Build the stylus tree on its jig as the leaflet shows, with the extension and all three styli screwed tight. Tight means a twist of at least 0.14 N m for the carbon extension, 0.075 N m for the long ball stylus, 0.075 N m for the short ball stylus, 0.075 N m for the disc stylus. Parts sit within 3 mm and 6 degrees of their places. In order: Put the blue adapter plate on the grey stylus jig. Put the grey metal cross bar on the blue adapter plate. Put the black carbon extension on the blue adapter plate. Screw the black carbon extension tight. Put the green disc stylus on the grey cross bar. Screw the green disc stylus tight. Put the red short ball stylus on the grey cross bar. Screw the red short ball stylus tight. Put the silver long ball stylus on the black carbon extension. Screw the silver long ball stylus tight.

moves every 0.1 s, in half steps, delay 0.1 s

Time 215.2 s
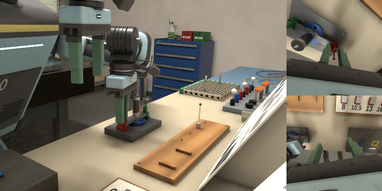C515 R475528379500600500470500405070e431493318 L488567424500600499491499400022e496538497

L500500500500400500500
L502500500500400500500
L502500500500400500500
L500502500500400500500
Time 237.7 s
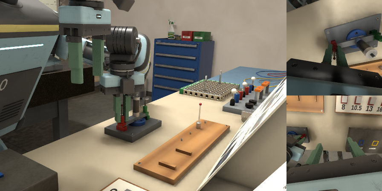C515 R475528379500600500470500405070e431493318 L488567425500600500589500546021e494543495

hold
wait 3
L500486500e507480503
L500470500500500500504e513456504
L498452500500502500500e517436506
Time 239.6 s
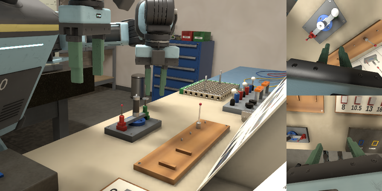C515 R475528379500600500470500405070e431493318 L513548429499600500600501501027e498510502

L559502516500534498500
L559500516500534498500
L559500516500532500500
L559500514500532500500
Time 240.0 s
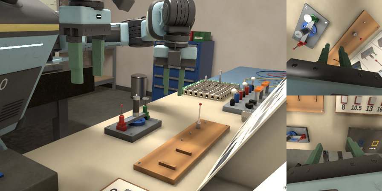C515 R475528379500600500470500405070e431493318 L526549432499600500597501476027e498511502

L559502514500532498500
L557500514500532498500
L555502514500532498500
L544516510500524498500
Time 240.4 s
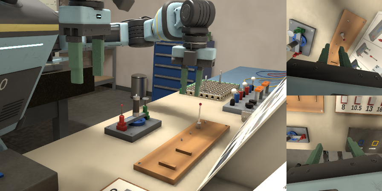C515 R475528379500600500470500405070e431493318 L538549435499600500589501454027e498510498

L529536508500516500500
L513552504
L502560502e503524506
L498558500e500522512
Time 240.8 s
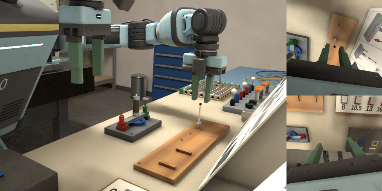C515 R475529379500600500470500405070e431493318 L543557436499600500583501445027e498515498

L500548500
L502538500
L500530500
L500516500
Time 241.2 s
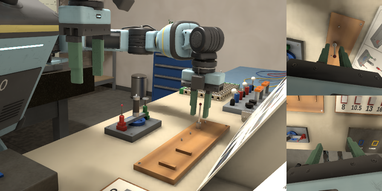C515 R475528379500600500470500405070e431493318 L543567436499600500583501445027e498519499

hold
hold
hold
L500502500
L500508500
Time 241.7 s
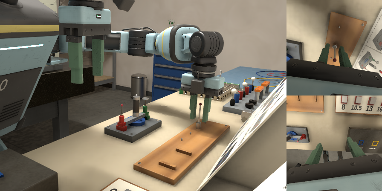C515 R475528379500600500470500405070e431493318 L543569436500600500583500445027e498519499

L500512500
L500514500500502500497
L502516500
L500516500
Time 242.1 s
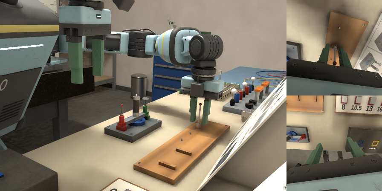C515 R475528379500600500470500405070e431493318 L544571436500600500583500444024e498521499

L500514498
L500508498
hold
L500500500
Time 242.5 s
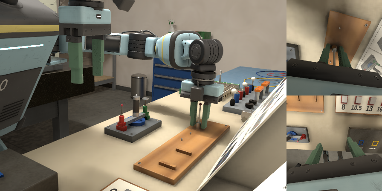C515 R475528379500600500470500405070e431493318 L544573436500600500583500444024e498522498

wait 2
L500500500500500500495
hold
L500500500500500500495
hold
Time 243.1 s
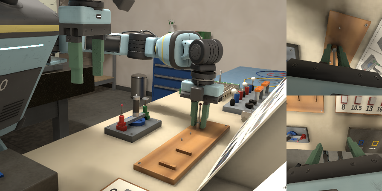C515 R475528379500600500470500405070e431493318 L544573436500600500583500444014e498522498

L500500500500500500496
hold
L500500500500500500496
L500500500500500500505
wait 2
L500490500
L500476500
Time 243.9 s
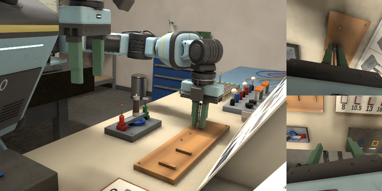C515 R475529379500600500470500405070e431493318 L544573436500600500583500444013e498522498

L500460500
L500452500
L496448501
L490452499
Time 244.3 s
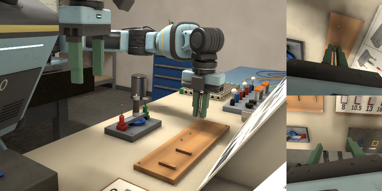C515 R475528379500600500470500405070e431493318 L543563436500600500583500444013e498517498

L476460501e498476516
L462468503
L454474503
L454474501
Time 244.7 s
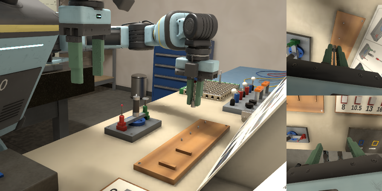C515 R475528379500600500470500405070e431493318 L536556437500600500583500444013e498513503

L454476501
L452476503
L452476503
L452474503
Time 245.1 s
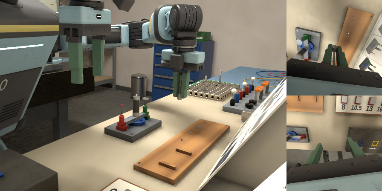C515 R475528379500600500470500405070e431493318 L526550437500600500583500444013e498512507

L452476501e496486517
L452476501e495474519
L450480503e494470517
L450484503e494476517
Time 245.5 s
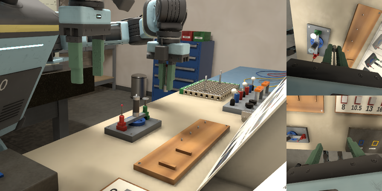C515 R475528379500600500470500405070e431493318 L515545438500600500583500444013e497507511

L450490501
L448496501
L446498502
L446500504
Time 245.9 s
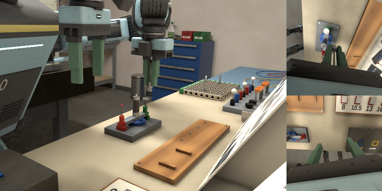C515 R475528379500600500470500405070e431493318 L504544438500600500583500444013e496506513

L458506502
L472514502
L486520500
L496520501
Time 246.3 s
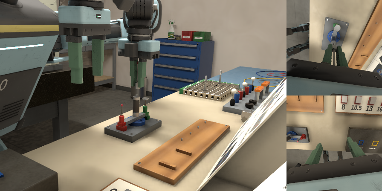C515 R475528379500600500470500405070e431493318 L497547439500600500583500444013e496507514

L500512500
hold
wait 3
L502502500
hold
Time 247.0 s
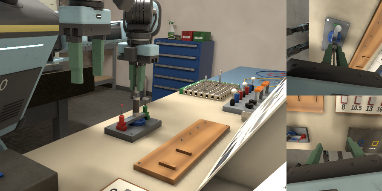C515 R475528379500600500470500405070e431493318 L497548439500600500583500444013e496508515

L500502498
L500502498
L500504498
hold
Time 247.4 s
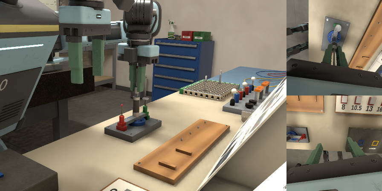C515 R475528379500600500470500405070e431493318 L497549439500600500583500444013e496509514

L500502500
L500502500
L500504500
hold
